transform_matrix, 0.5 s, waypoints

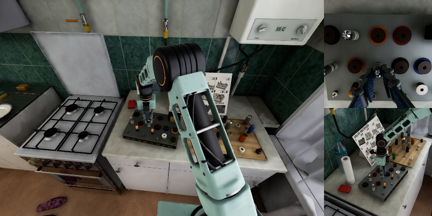R 522 278 100, 0 0 -100, 14 -99 0, 18. Base. Camera 0 142 712, 72 7 -69, 10 -100 0
matrix: 0.990 0.144 0.000 0.522 0.144 -0.990 0.004 0.278 0.001 -0.004 -1.000 0.100; gripper: 0.018
base: 0.000 0.000 0.000

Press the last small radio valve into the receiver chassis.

matrix: 0.990 0.144 -0.001 0.523 0.144 -0.990 0.002 0.279 -0.001 -0.002 -1.000 0.095; gripper: 0.000
